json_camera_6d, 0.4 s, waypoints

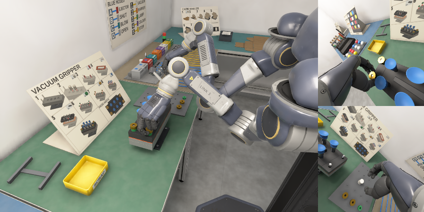R 65 -154 948, -1 82 57, -98 -12 16, 32, tips 15 23 124, 24 70 125, 7 70 126, -10 40 66, -21 39 60. L -35 81 713, -1 82 57, 77 -36 53, 18, tips 15 -29 124, 24 -62 126, 6 -62 125, -10 -42 57, -22 -41 52. Base. Camera 1411, 0 -82 -57
{"right": {"position": [0.065, -0.154, 0.948], "rotation": [-0.198, 0.561, -0.803, -0.980, -0.121, 0.157], "gripper": 0.032, "thumb": [0.015, 0.023, 0.124], "index": [0.024, 0.070, 0.125], "middle": [0.007, 0.070, 0.126], "ring": [-0.010, 0.040, 0.066], "little": [-0.021, 0.039, 0.060]}, "left": {"position": [-0.035, 0.081, 0.713], "rotation": [-0.642, -0.444, 0.625, 0.767, -0.363, 0.529], "gripper": 0.018, "thumb": [0.015, -0.029, 0.124], "index": [0.024, -0.062, 0.126], "middle": [0.006, -0.062, 0.125], "ring": [-0.010, -0.042, 0.057], "little": [-0.022, -0.041, 0.052]}, "base": [0.000, 0.000, 0.000]}

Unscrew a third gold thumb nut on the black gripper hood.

{"right": {"position": [0.065, -0.154, 0.948], "rotation": [-0.198, 0.563, -0.802, -0.980, -0.121, 0.157], "gripper": 0.032, "thumb": [0.015, 0.024, 0.124], "index": [0.024, 0.070, 0.125], "middle": [0.007, 0.071, 0.126], "ring": [-0.010, 0.040, 0.065], "little": [-0.021, 0.039, 0.060]}, "left": {"position": [-0.035, 0.081, 0.714], "rotation": [-0.639, -0.444, 0.628, 0.770, -0.364, 0.524], "gripper": 0.025, "thumb": [0.015, -0.025, 0.124], "index": [0.024, -0.067, 0.126], "middle": [0.006, -0.066, 0.126], "ring": [-0.010, -0.042, 0.056], "little": [-0.021, -0.041, 0.052]}, "base": [0.000, 0.000, 0.000]}
